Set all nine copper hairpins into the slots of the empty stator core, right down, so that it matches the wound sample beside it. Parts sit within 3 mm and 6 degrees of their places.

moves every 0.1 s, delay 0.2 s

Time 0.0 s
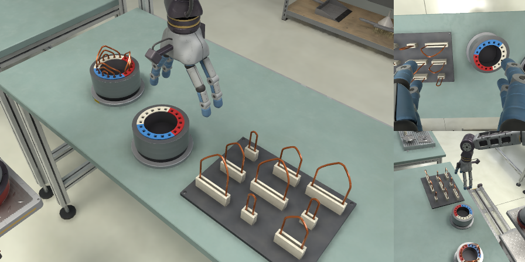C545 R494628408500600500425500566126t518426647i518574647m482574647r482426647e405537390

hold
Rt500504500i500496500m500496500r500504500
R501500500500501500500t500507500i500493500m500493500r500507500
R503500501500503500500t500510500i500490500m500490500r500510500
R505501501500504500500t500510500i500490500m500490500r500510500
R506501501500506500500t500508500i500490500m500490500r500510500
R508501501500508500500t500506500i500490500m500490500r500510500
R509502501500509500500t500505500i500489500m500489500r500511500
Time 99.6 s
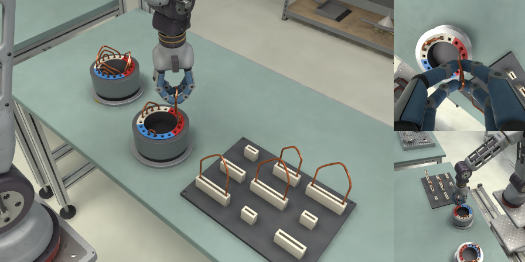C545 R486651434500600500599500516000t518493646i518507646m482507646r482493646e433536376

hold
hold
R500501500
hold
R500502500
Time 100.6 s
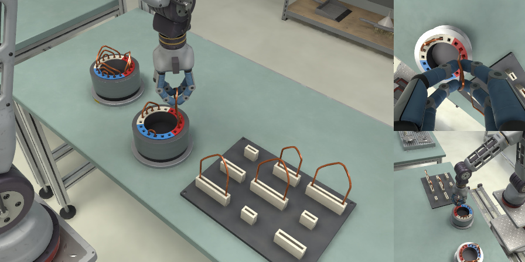C545 R487653434500600500599500516000t518493646i518507646m482507646r482493646e433537377

R500504500
hold
hold
R500500500
hold
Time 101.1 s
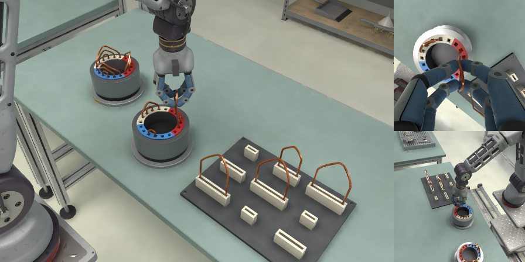C545 R486654434500600500599500516000t518493646i518507646m482507646r482493646e434537377

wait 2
R501500500
R502501500
R502503500
R502505500
R502506500
R502507500
R502508500
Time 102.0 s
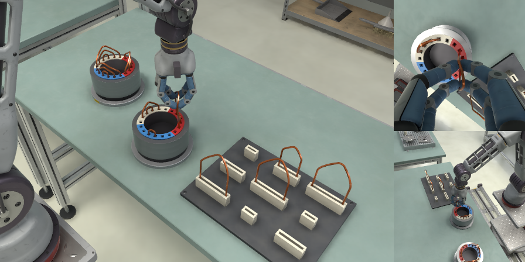C545 R487656434500600500599500516000t518493646i518507646m482507646r482493646e435538378

R501509500
R500510500
R499510500
R500510500
R500509500
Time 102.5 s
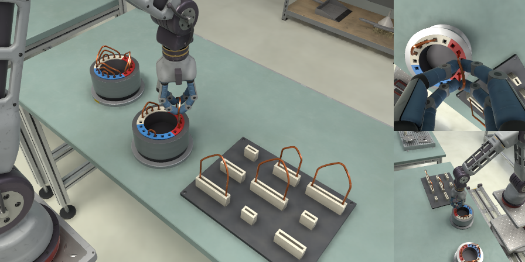C545 R488661434500600500599500516000t518493646i518507646m482507646r482493646e437539380

R500509500
R500509500
R500509500
R500506500
R500504500
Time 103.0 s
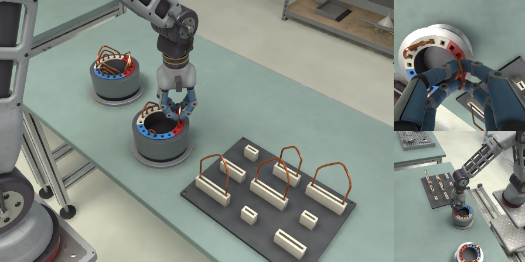C545 R488666434500600500599500516000t518493646i518507646m482507646r482493646e439540382

R500503500
R500502500
hold
hold
Rt500494501i500505501m500506501r500495501
Rt500491501i500509501m500509501r500491501
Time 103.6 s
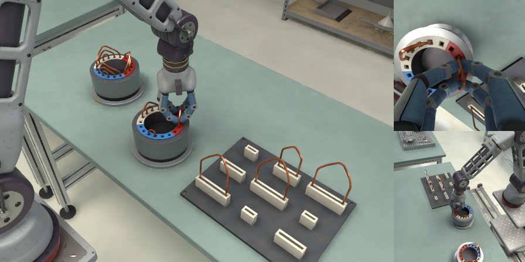C545 R488668434500600500599500516000t518493646i518507646m482507646r482493646e440541383

Rt500488501i500511501m500512501r500488501
Rt500491500i500509500m500509500r500490500
Ri500506500m500506500
hold
hold
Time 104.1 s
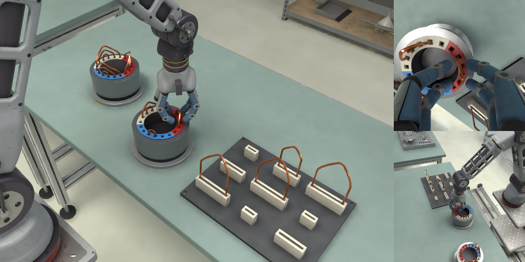C545 R488668434500600500599500516022t518481647i518518647m482519647r482481647e440541383

R500498499
R500495499
R500490500
R501487501
R502484500500499500500
R504484498
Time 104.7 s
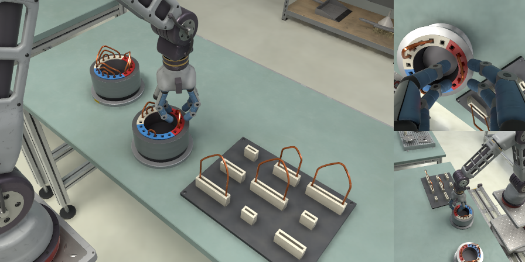C545 R488665434500600500599500516025t518479646i518521647m482521647r482479646e439540382

R508484496500498500500
R512486494500496500500
R516490492500495500500
R520493490500494500500
R526496487499493500500
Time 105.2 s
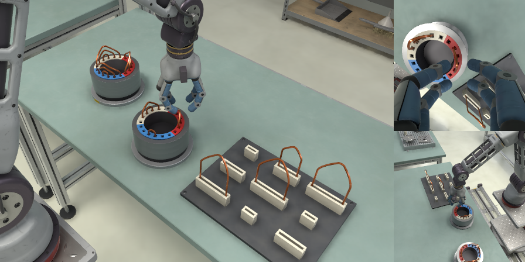C545 R491657433500600500598500520025t518479646i518521647m482521647r482479646e437538378

R530499485499491500500
R533500485500490500500
R534499484500490500500
R534499484500490500500
R534499485500490499500
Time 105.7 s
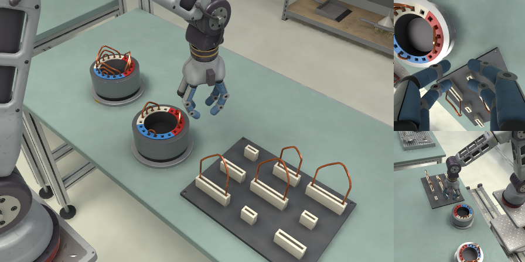C545 R506655426500600500594500534025t518479646i518521647m482521647r482479646e444540377

R535500485500490499500
R535500484500490500500
R535500483500490500500
R535501483499490499500
R535501484499490499500
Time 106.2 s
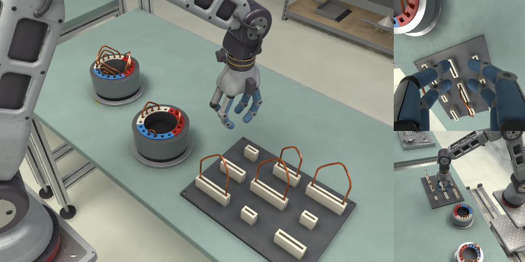C545 R524655418500600500586500551025t518479646i518521647m482521647r482479646e454544376

R534501485500490500500
R533500484500491500500
R532500485500491499500
R528500487500492499500
R523501489500493500500
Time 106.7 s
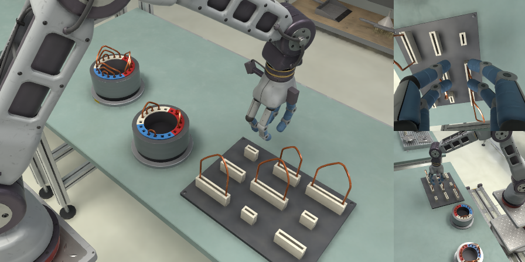C545 R543655409499600500575500566025t518479646i518521647m482521647r482479646e466551375

R517502491500494500500
R513504493500496500500
R509506496500498499500
R507510498500498499500
R503513499500499500500
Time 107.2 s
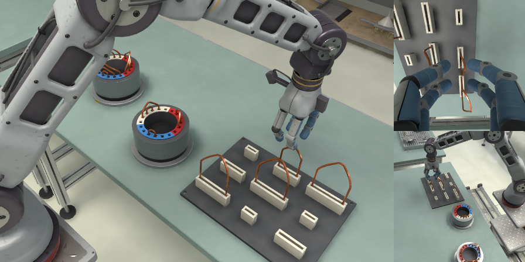C545 R555656403500600500566500575025t518479646i518521647m482521647r482479646e473556373

R501515500
R500515500
R500515500
R500515500
R500515500
